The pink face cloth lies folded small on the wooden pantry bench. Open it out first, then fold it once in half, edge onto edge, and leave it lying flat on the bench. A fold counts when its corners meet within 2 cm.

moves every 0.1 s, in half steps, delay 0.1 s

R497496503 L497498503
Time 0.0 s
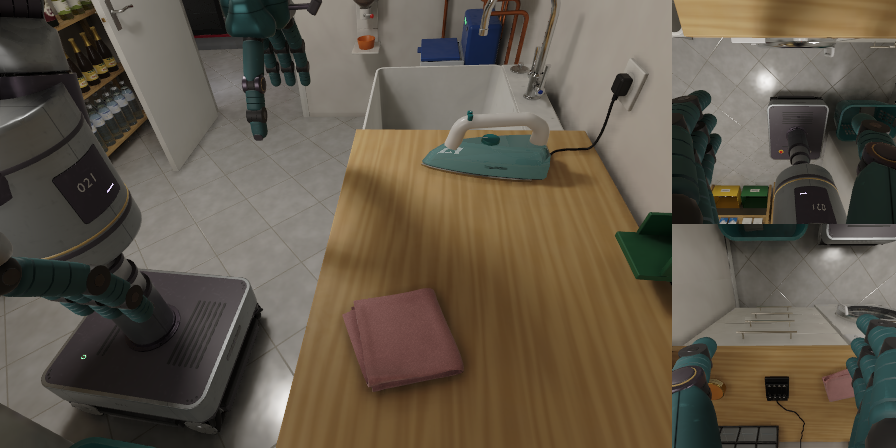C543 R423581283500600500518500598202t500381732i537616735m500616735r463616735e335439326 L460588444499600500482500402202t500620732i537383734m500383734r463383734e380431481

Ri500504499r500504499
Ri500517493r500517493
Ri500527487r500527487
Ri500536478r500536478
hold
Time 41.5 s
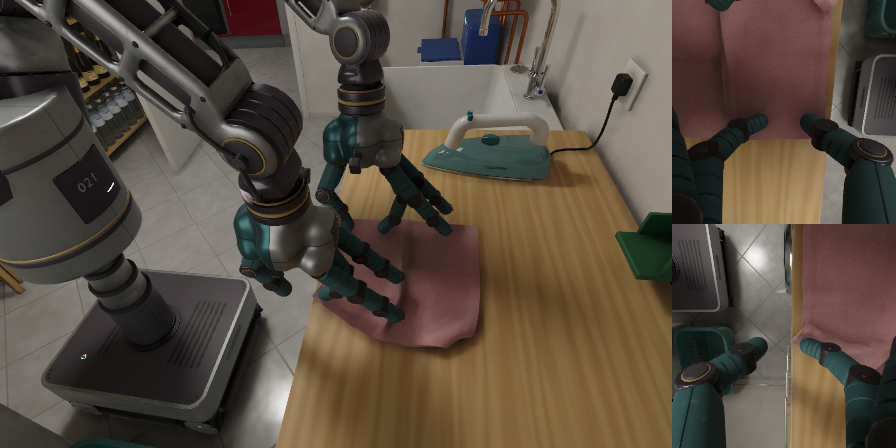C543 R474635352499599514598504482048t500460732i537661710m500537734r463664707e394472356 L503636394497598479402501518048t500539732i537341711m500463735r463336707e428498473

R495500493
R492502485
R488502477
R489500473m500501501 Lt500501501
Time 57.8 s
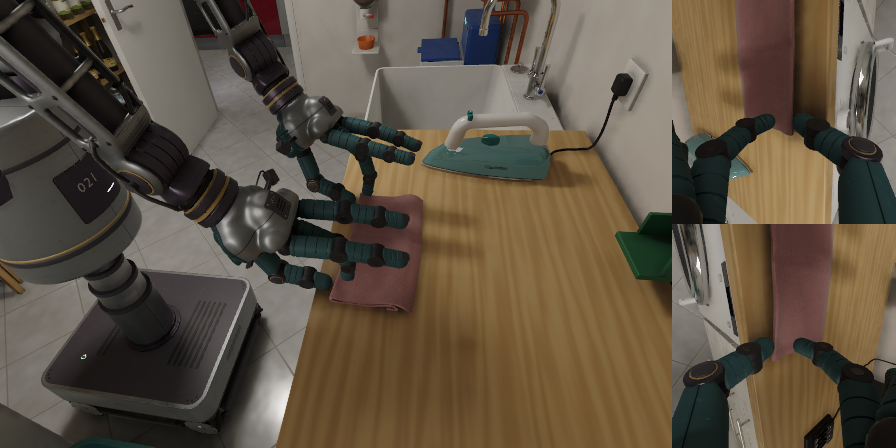C543 R486632357563578500577439482032t500468732i537664707m500527735r463664706e384463348 L499632417553578467423561519027t500529732i537338709m500473735r463338708e406462457

R483482504t500487500m500507500 L485482506t500507500i500497497m500494500
R485484506t500486499m500511500 L485484503t500510500i500496496m500490500
R492488504t500495499 L489488504t500512500m500489500
Rt500501500m500506500 Li500495495
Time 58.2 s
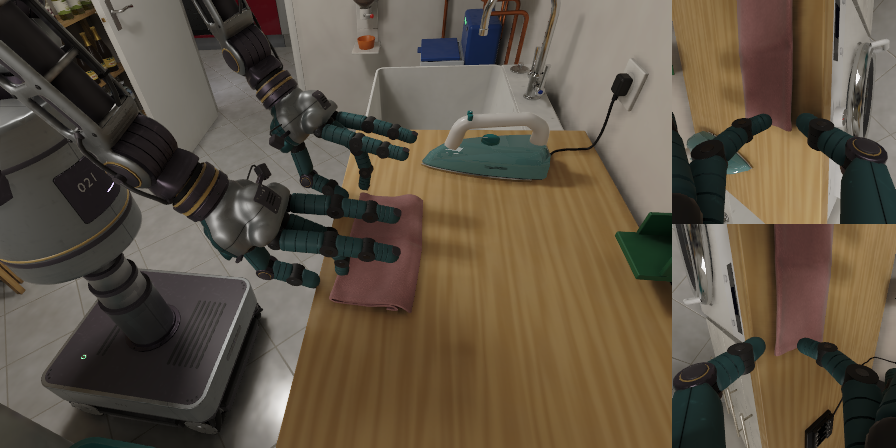C543 R483630358562578500577439482057t500453732i537664706m500537735r463664706e382460349 L496629417553578467423561519044t500537732i537339710m500465735r463336707e404460457

Rt500505500
hold
hold
hold
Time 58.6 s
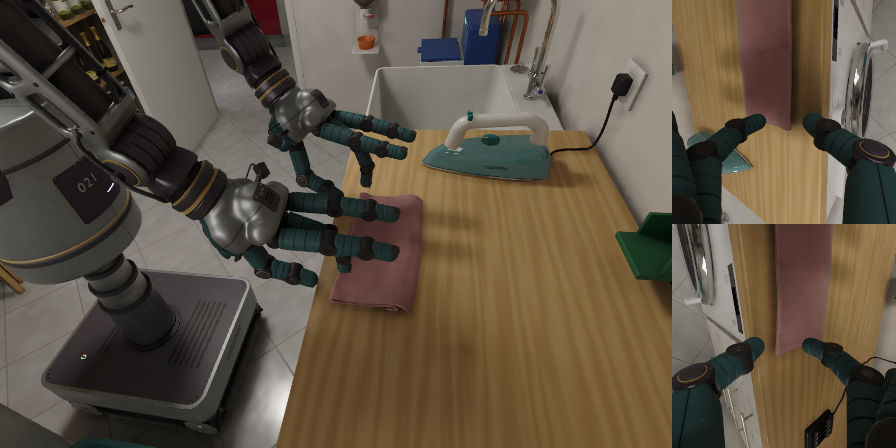C543 R483629358562578500577439482056t500456732i537664706m500541735r463664706e382460349 L496629417553578467423561519056t500544732i537339710m500460735r463336707e405460458

R497494503
R499494504
hold
hold
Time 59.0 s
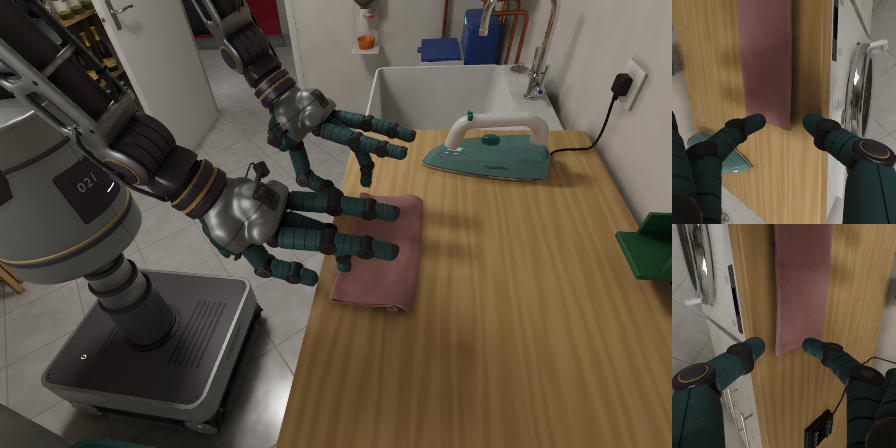C543 R483629358562578500577439482056t500456732i537664706m500541735r463664706e382460349 L496629417553578467423561519056t500544732i537339710m500460735r463336707e405460458

hold
R499476502502500510500 L500478500502500510500
R502456501503500518500 L500458500504500519500
R507440501505500522500 L507440504505500522500
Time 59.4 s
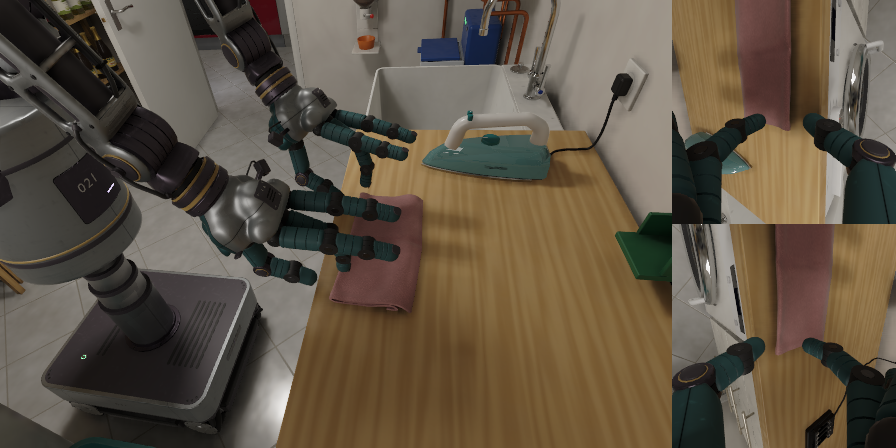C543 R483626358558581501580443481056t500456732i537664706m500541735r463664706e380456351 L496626417549581468420556520056t500544732i537339710m500460735r463336707e404457465

R506448500505500522500 L509444508505500522500
R511448493505500522500 L515448507505500522500
R516448487505500525500 L525446508505500525500e535532632
R525440482507500529500 L533440510504502529500e539548615
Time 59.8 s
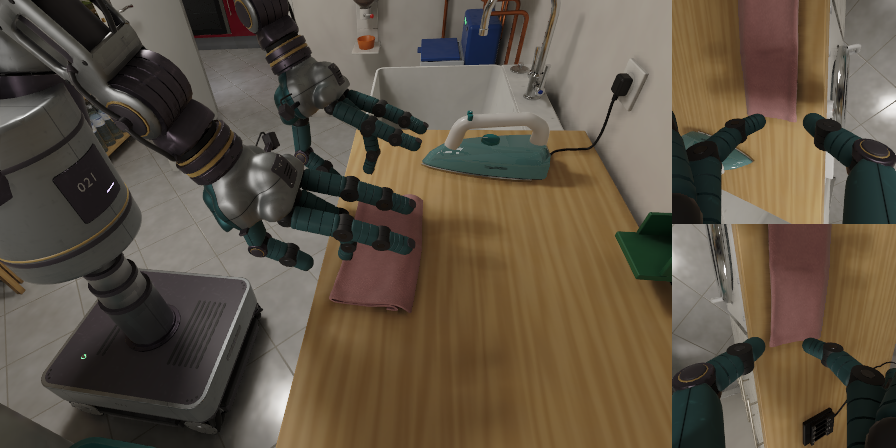C543 R484616357544590504588458479056t500456732i537664706m500541735r463664706e377450357 L499616418535590473412541522056t500544732i537339710m500460735r463336707e407456487

R532440477507500532500 L541438511504502532500e545562586
R539438473507500532500 L546440510503500534500
R541440470507500532500 L551442511504500532500
R541442467505500531500 L551444511503500531500
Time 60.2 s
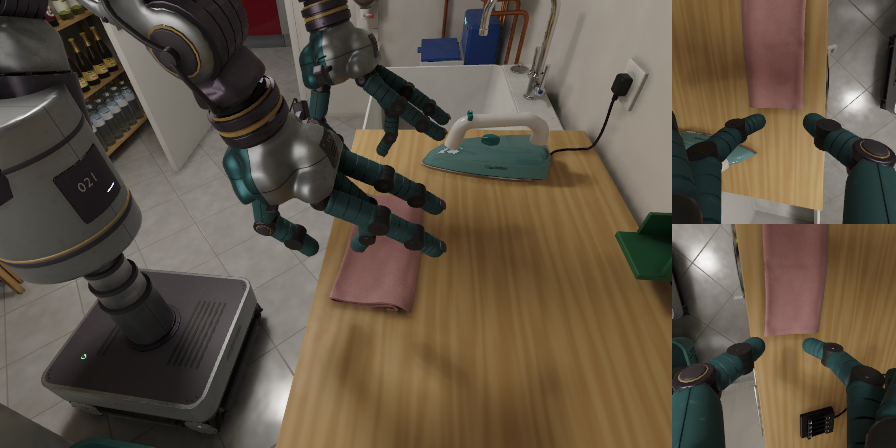C543 R491604352522597510596481478056t500457732i537664706m500541735r463664706e382454360 L507604420513596477405519523056t500544732i537339710m500460735r463336707e415466497

R536448470505500525500 L542452509504500527500
R528458479503500521500 L533462507503500521500
R513476488502500513500 L516476503502500513500
hold
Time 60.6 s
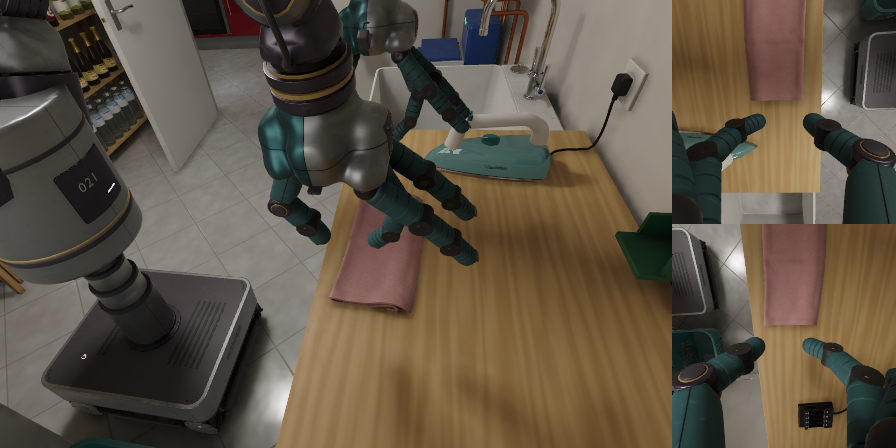C543 R497596347505599513597498477056t500457732i537664706m500541735r463664706e391465361 L514596422497598479403502524056t500544732i537339710m500460735r463336707e421478492

L494496500
hold
hold
hold
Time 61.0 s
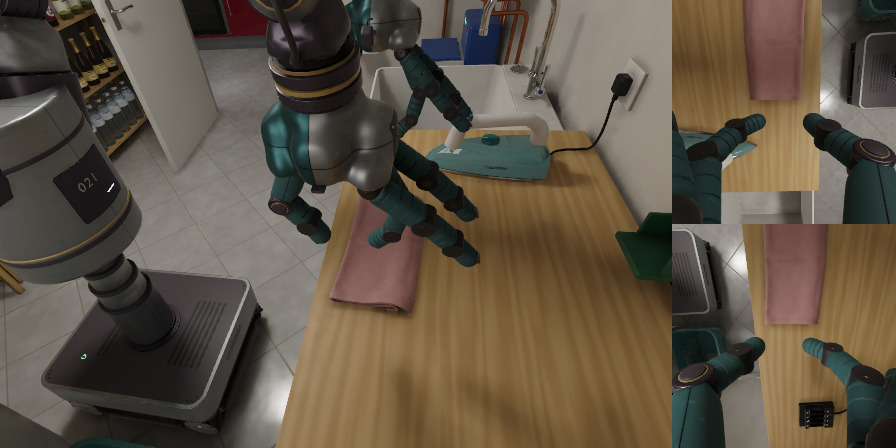C543 R496596347506599513597497477056t500457732i537664706m500541735r463664706e391465361 L513596422497598479403503524056t500544732i537339710m500460735r463336707e421478492

R502498501 L501500498
R500498500 L501500498
R500498500
hold
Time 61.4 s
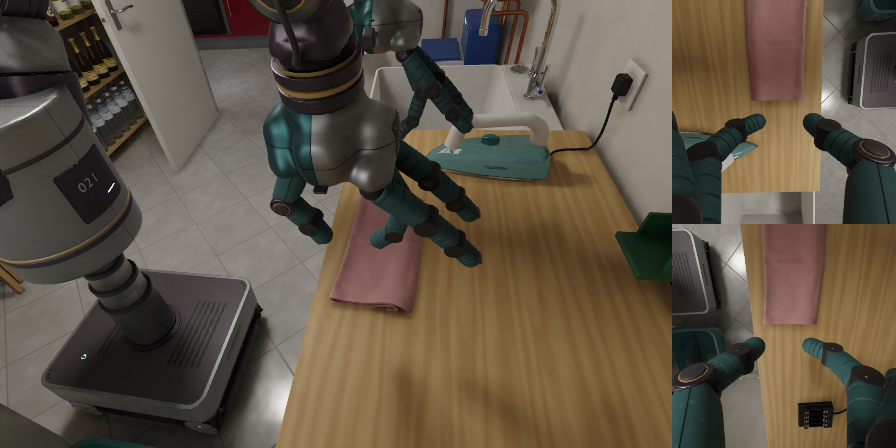C543 R497597347506599513597497477056t500457732i537664706m500541735r463664706e391466361 L514597421497598479403502524056t500544732i537339710m500460735r463336707e422479491

hold
hold
R491516508 L490516497
R484538516500500503500 L479538490500500503500
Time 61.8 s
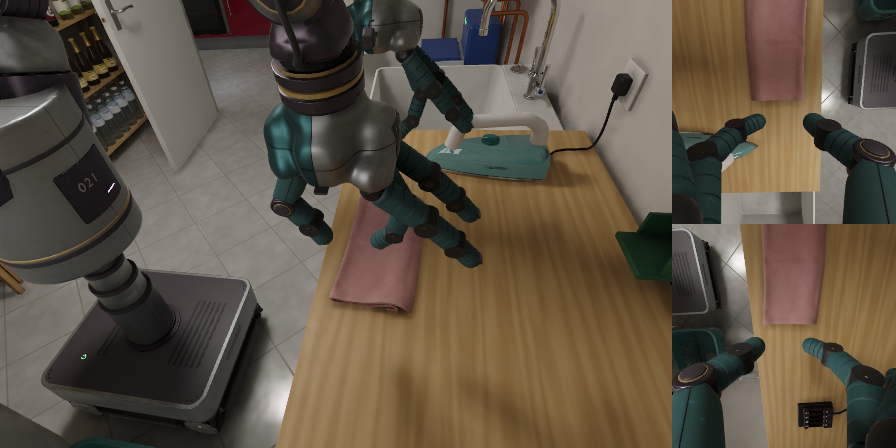C543 R497598347506599513597497477056t500457732i537664706m500541735r463664706e391466361 L514598421498598479403503524056t500544732i537339710m500460735r463336707e422479491

R479562524502500507500 L469562484502498507500
R477572527502500507500e531542513 L466572482502498507500
R475578529502500507500 L463578479502500507500
R473578529502500507500 L460578482502500507500
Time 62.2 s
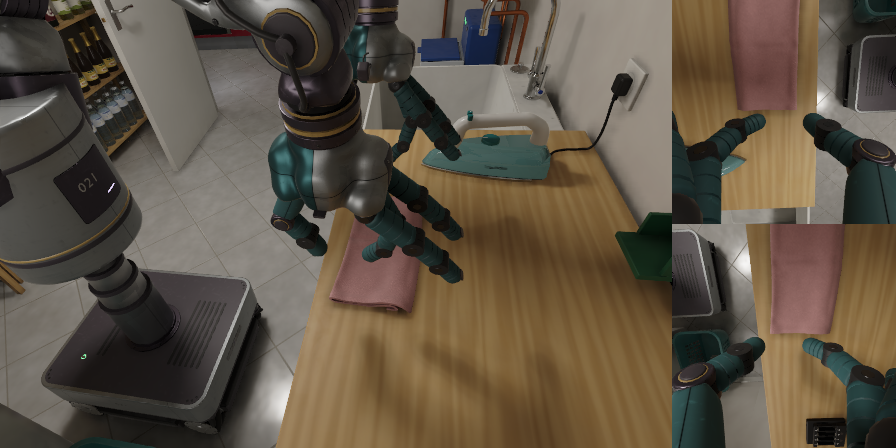C543 R492613352501599514597502477056t500457732i537664706m500541735r463664706e395471363 L507613417492598481403497523056t500544732i537339710m500460735r463336707e424484488

R474574528502500507500 L463574482502498507500
R475572526502500507500 L466572484500498506500
R482562521 L473562488500500506500
R488550514500502503500 L484550494
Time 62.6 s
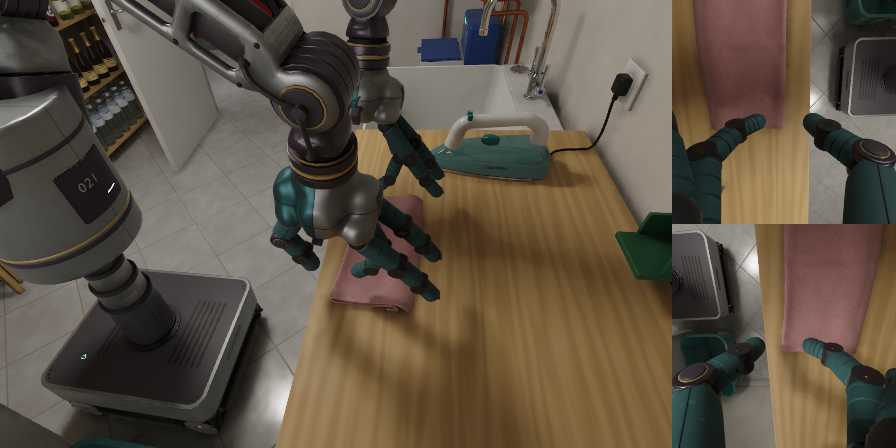C543 R488628357496599515597508478056t500457732i537664706m500541735r463664706e400479364 L501628414488598482403492523056t500544732i537339710m500460735r463336707e427492485

R492540506 L490540497
R495532503 L494532500
R496518502 L496518502
R496504502 L496504502
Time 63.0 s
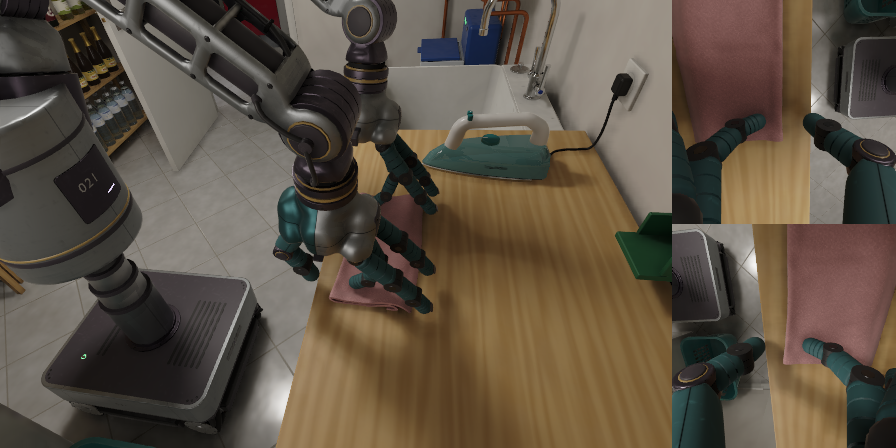C543 R488635358495599515597508477055t500457732i537664706m500540734r463664706e402483364 L500635413487598482403492523056t500544732i537339710m500460734r463336707e428496483

R486500504 L485500506m500499500
R479500506 L476500506m500499500
R474500506 L469498508
R471500507m500501501 L469498508e501500514
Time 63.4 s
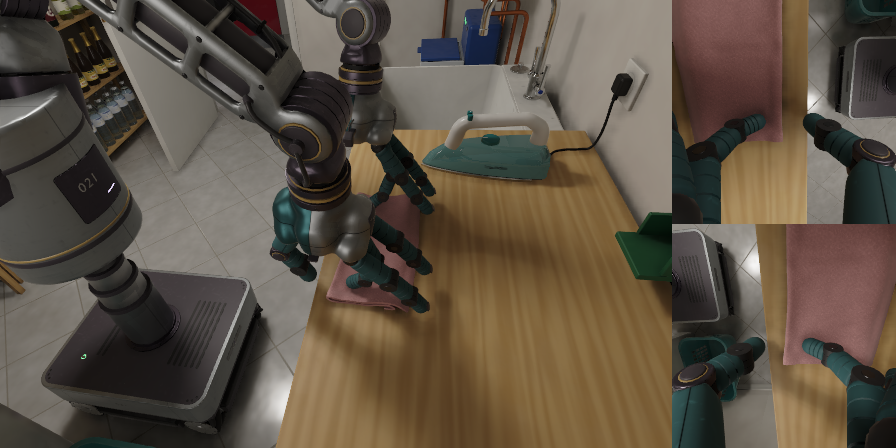C543 R485635359496599515597507477056t500457732i537664706m500540734r463664706e400480363 L497635414488598482403493523057t500544732i537339710m500459734r463336707e427492485

R474500506 L469498508e501500514
R474500506 L471500507e501500508
R474500506 L472498505m500500501
R474500506 L474498506
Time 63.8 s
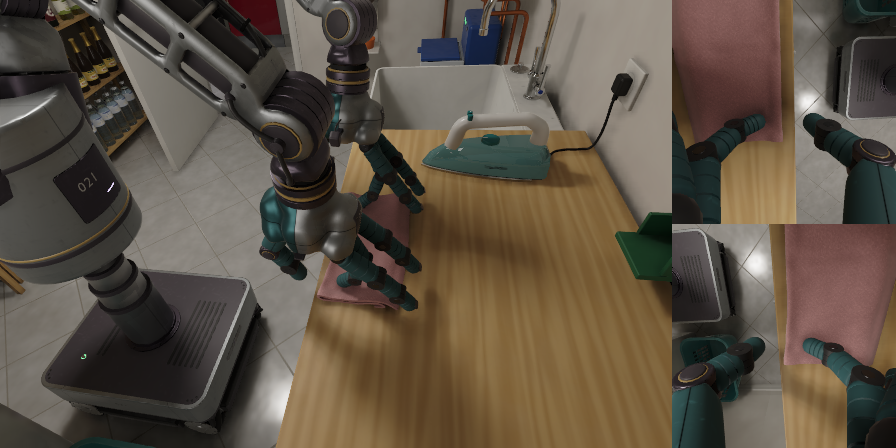C543 R480635360497599515597507477057t500457732i537664706m500541735r463664706e399476363 L491635415489598482403493522057t500544732i537339710m500459734r463336707e426489488

R481500504 L482498506
hold
hold
hold
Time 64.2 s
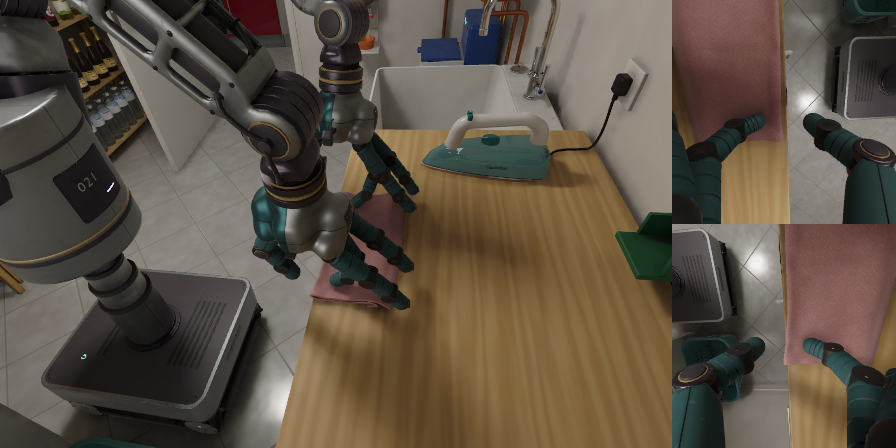C543 R478635360497599515597507477057t500457732i537664706m500541735r463664706e398475363 L489635416488598482403493522057t500544732i537339710m500459735r463336707e426487489

R494502500498496487500 L493502502496498486500
R489504501493494471500 L489504501493494471500
R483504501491496461500m500502501 L483502501491496461500
R486506501491498461500 L486502498491498461500
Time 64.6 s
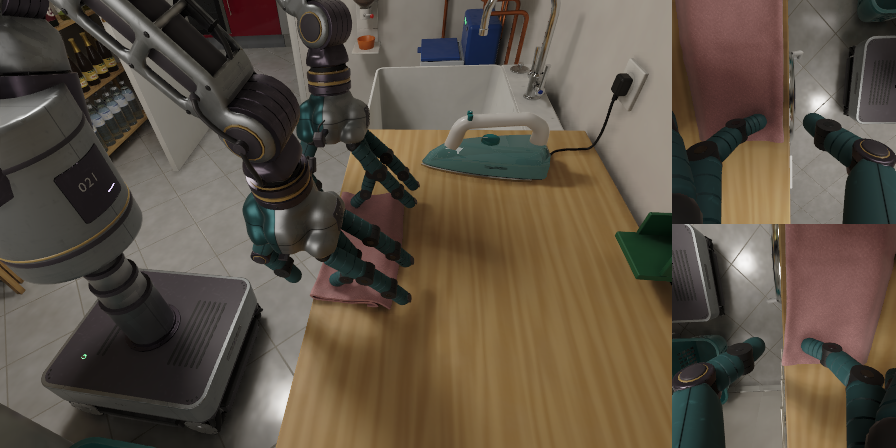C543 R478636360512599512597490479055t500457732i537664706m500540735r463664706e392467361 L489636416505597478402509520056t500544732i537339710m500460735r463336707e421477491

R492510501491500461500 L491508498491500461500m500498500
R494514500491500461500m500501500 L494514498493500462500m500499500
R494516500493500465500 L491516498493502465500
R494518500495500469500 L490516497495502469500
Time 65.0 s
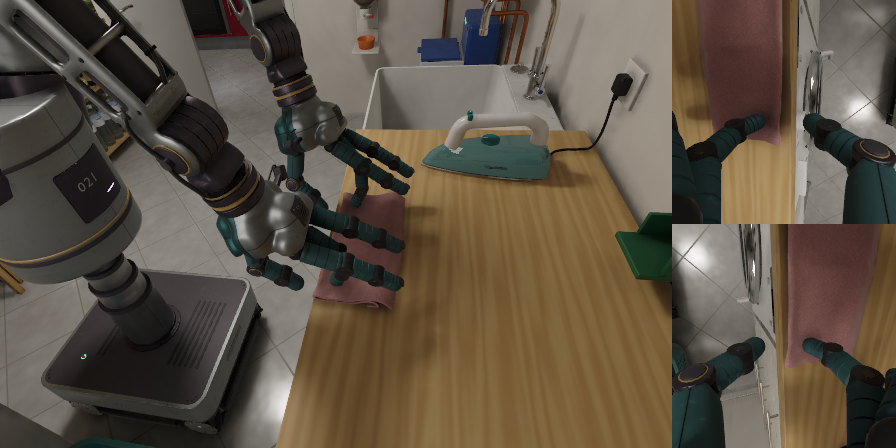C543 R477639360538592506591463481056t500457732i537664706m500541735r463664706e387463355 L489639415530591472409536518057t500544732i537339710m500459735r463336707e414466478

R494516500495500475500t500501500m500499500 L492516501496500473500t500499500i500496497m500502500
R493510502497500482500t500503499i500498502m500494498r500498502 L493510502500498482500t500495499i500498498m500508498r500503502
R493504502498500487500t500503500i500501500m500496500r500501500 L495504503500498487500t500496500i500497497m500504500r500499500
R492502504498500487500t500505500i500501500m500499500r500501500 L490502505500500487500t500495500m500501500r500499499e483510436
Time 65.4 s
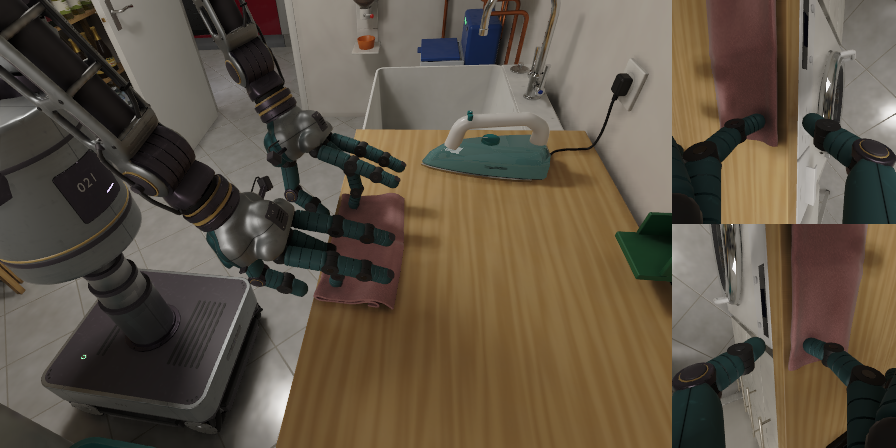C543 R477641360552585503584449482053t500458732i537664707m500540734r463664707e386465348 L488641416544584469415550517052t500541732i537337708m500461734r463338708e409465458

R489502504497500485500 L485504506499500483500t500496499i500501500m500506499r500499500e483516428
R486502504497500479500t500505500 L482502503497500479500t500499500i500499500m500501500r500499500e480524418
R486502504497498476500t500505500 L483502501497498476500t500495500m500507500e481534414
R486504504496498473500t500505500 L485502503496498473500m500510500e483544415
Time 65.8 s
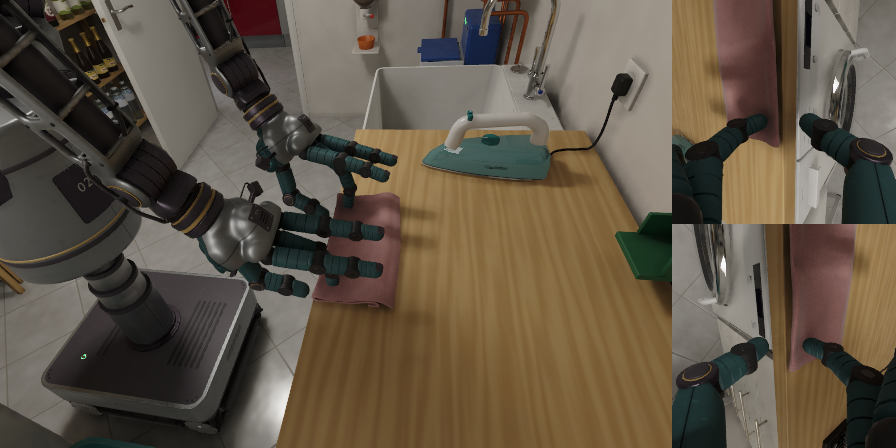C543 R475642360563578501577438484049t500464732i537663708m500541735r463663708e386469343 L485642416554577466422561516047t500538732i537335706m500463735r463336707e405468444

R489504504495500472500t500507500 L485502503496498471500t500493501m500512500e488556419
R489504504495500469500t500504500 L485504503496500468500t500496500m500506499r500498498e495566425
R491502508493500468500t500504500 L486506504494498466500t500495500m500506500e501578430
R490504505493500468500t500504500 L488506505493498468500t500495500m500506500e506588437
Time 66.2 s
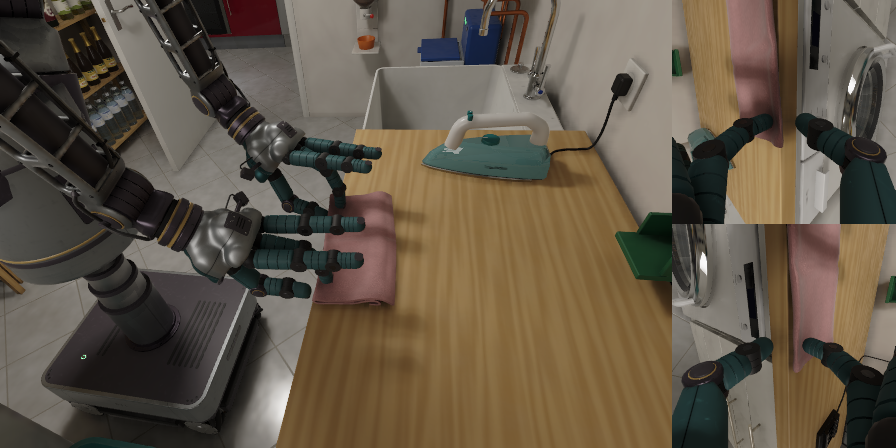C543 R474642361577563498562423487043t500469732i537663708m500541735r463663708e389480337 L483642416569563464437576513032t500531732i537336706m500472735r463339709e404479430

R490504505495500472500t500504500 L489504504493498471500t500495500
R495500503497500482500t500504500 L492500504496500481500t500495500m500505499
Rt500501500i500501499m500496499r500501499 L496500502t500494498i500503502m500512496r500499499
R500496503m500499500 L500498503500500497500t500499500i500502501m500502499r500498498
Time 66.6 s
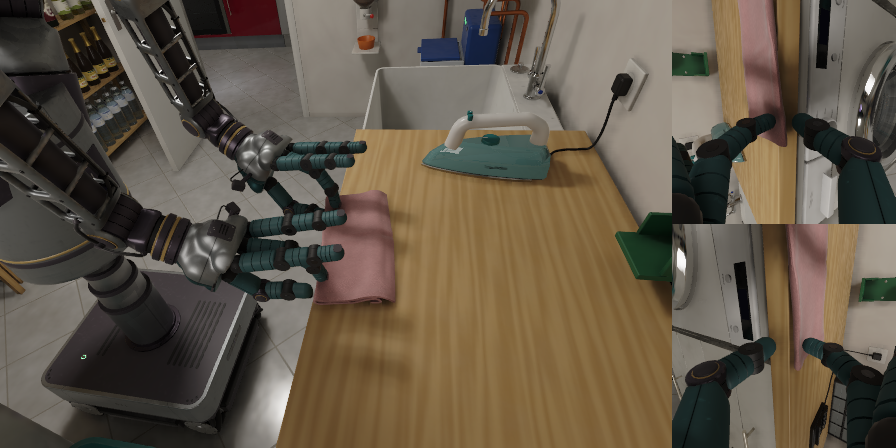C543 R473643361585553496552415489038t500474732i537663708m500540735r463663708e392490334 L482642417577552463448585510020t500525732i537337707m500478734r463339710e405489424

Rt500502500m500494500 Lt500498499m500505498r500497497
Ri500502498m500490500r500502498 Lt500501501i500498498m500499501
Rm500488500 Lt500499500i500499499m500503499
Rm500488500 L499498502t500496498i500504504m500508497r500499499
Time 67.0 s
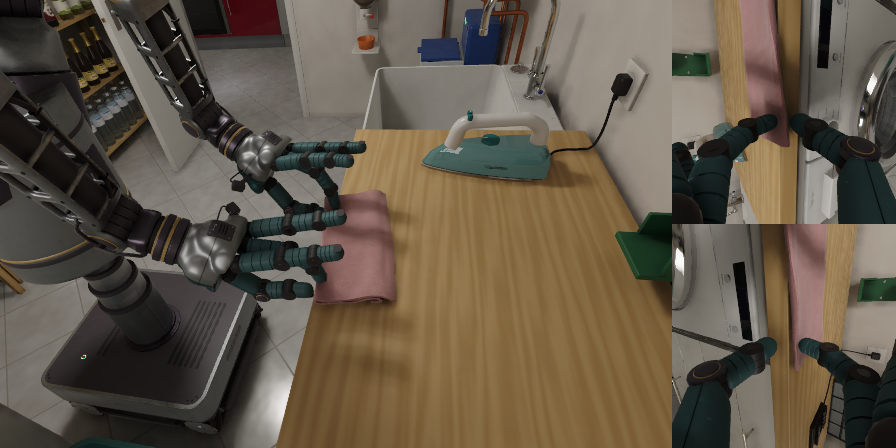C543 R473643361585553496552415489027t500475731i537661709m500530735r463662709e392490334 L482642417577552463448585511019t500525731i537337707m500477734r463341711e404489424

R497496503t500503500i500502498m500497499r500502498 Lt500500501i500502502m500501500r500498498
Rt500500501i500503497m500499500r500503497 Lt500501501i500498499r500494494
R497496503m500499500 Lm500499501r500494494
Rt500502499i500502498m500493498r500502498
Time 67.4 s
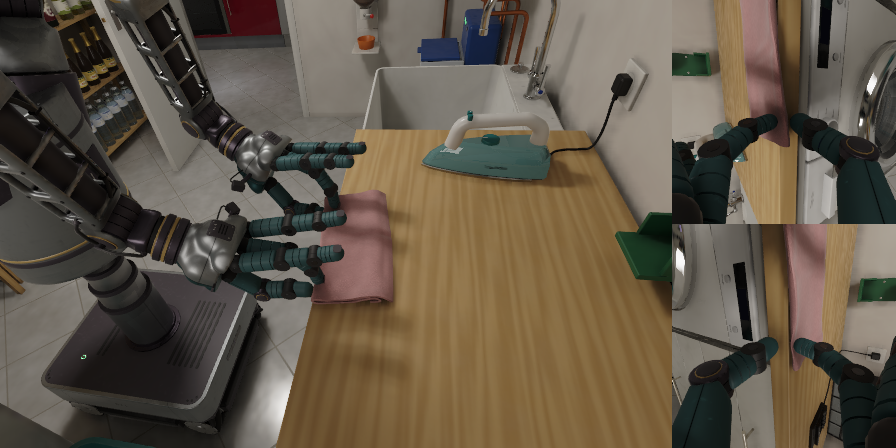C543 R473643361585553496552415489023t500476732i537660710m500527735r463660710e392490334 L482642417577552463448585511019t500524732i537336707m500478735r463342712e404489424

Rt500499500i500504496m500497500r500504496 Lr500494494
Rt500502499i500504496m500498499r500504496 Lm500501500r500494494
R497496503t500503499m500496499
R495490503501500508500t500501499i500506495m500497499r500505495 Lr500493494
R492482504503500518500t500497500m500499500r500506494 Lr500493494
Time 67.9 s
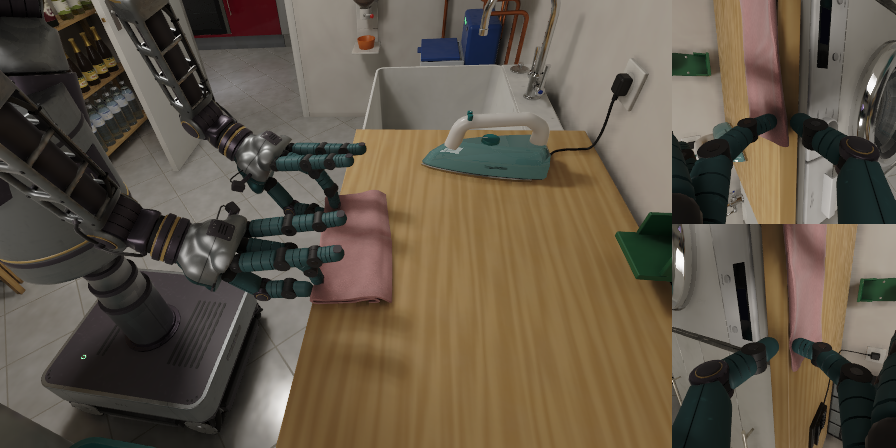C543 R473642361584554497553416489018t500478731i537659711m500524734r463659711e391488334 L482642417577552463448585511020t500525732i537336707m500477735r463342713e404489424

R496474502505500528500t500489501i500506494m500507501 Lm500502500
R503474500508500533500t500494501i500503497m500502501 Lr500497497
R514478499507500535500t500492500i500503497m500507500
R520486498507500532500t500493500i500505495m500506500 Lm500503499
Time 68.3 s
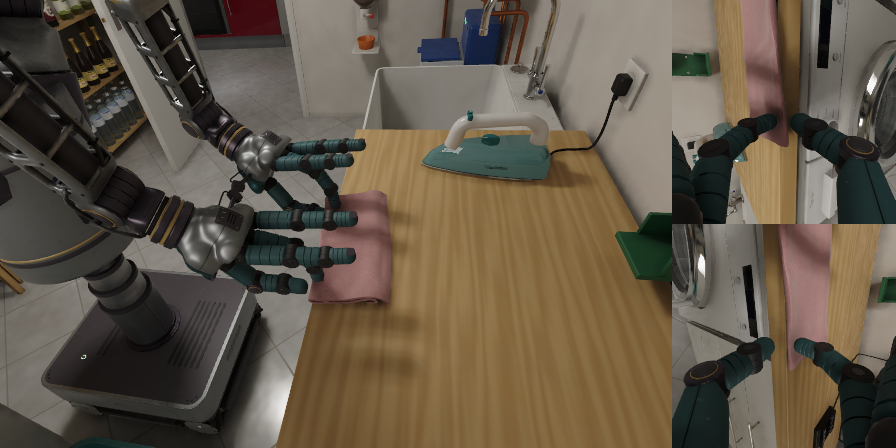C543 R473639361572570499569429485029t500470732i537661710m500528735r463659711e385472339 L482642417577552463448585511019t500525732i537336707m500477735r463337707e404489424

R521494500505500525500i500505495
R515504497503500515500
R507512501501500508500
R500516500 Lm500503499
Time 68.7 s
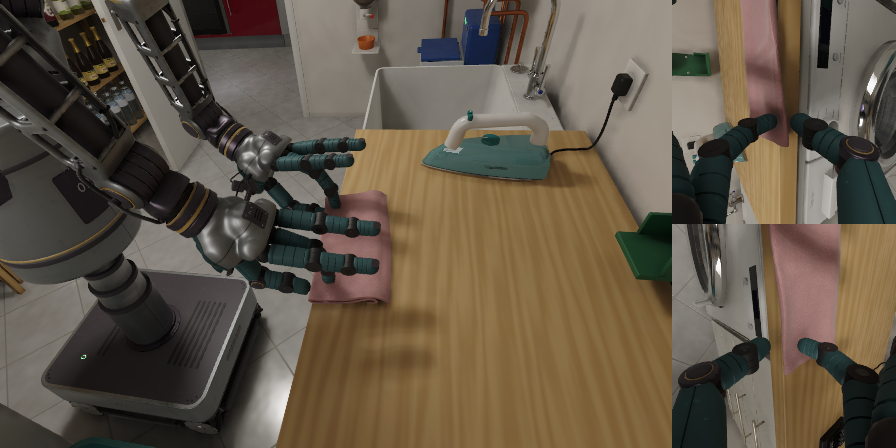C543 R476641360562579502578439483041t500464732i537661710m500533735r463659711e385469342 L482642417577552463448585511019t500525732i537336707m500477735r463336707e404489423

R497510503498500499500
hold
R489502504
R482500506m500498500
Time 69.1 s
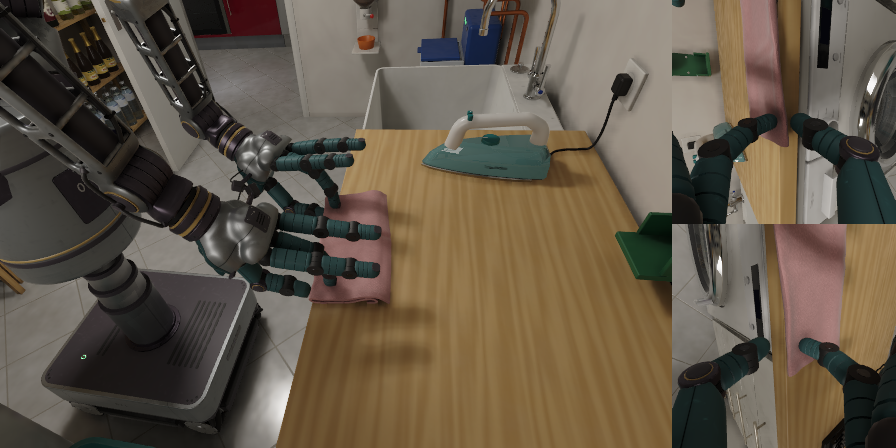C543 R476642360563578501577438484043t500464732i537661710m500536735r463659711e386470342 L482642417577552463448585511019t500525732i537336707m500477735r463336707e404489423

R476500506
R476500506m500495499 Lm500504499
R476500506
R476500506m500494499
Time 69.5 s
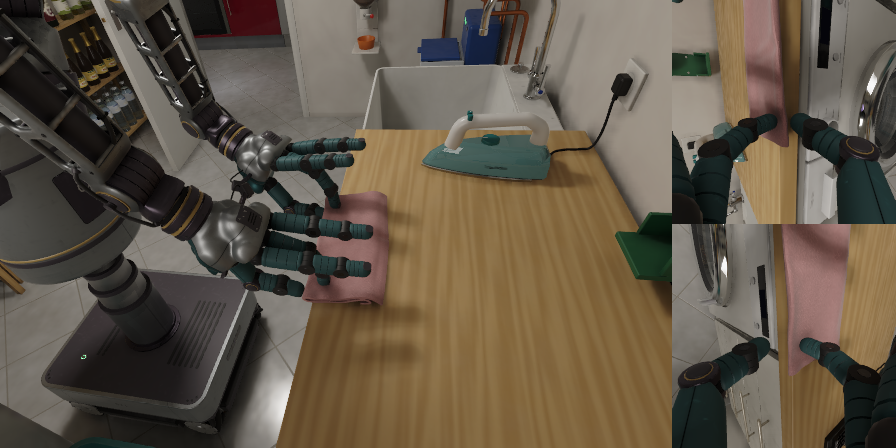C543 R472642361563578501577438484044t500464732i537661710m500536735r463659711e385469342 L482642417577552463448585511019t500525732i537336707m500478735r463336707e404489424

R482500506
Rm500494498
Rm500494498
Rm500494498
Rt500502500i500503497m500497499r500505495
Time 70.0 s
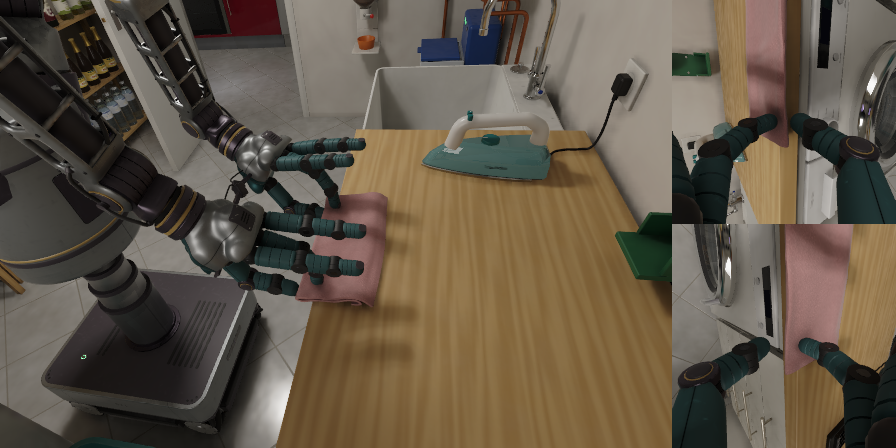C543 R470642362563578501577438484042t500464732i537661710m500534734r463659711e385469341 L482642417577552463448585511019t500525732i537336707m500478735r463336707e404489424

R499502502498500490500r500505496 L499498502500500503500
R503504500494500479500t500504499i500501499m500493498r500502498 L499496502500500506500m500503499
R503504500495500472500t500504500i500505496m500501500r500505495 L499496502502500507500t500499500
R507500501495500472500t500506500m500502501 L500494503502500510500t500498500m500502499
